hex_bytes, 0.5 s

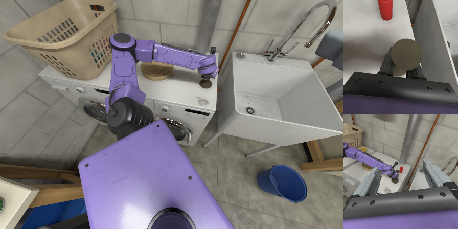R 250 62 158, -14 16 98, 90 -38 19, 94. L 224 473 553, 36 74 57, 84 0 -54, 27. Camera 554, 0 87 50, 100 0 0

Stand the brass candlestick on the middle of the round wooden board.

8008008008008008000008A439066290B7F36D8FFF
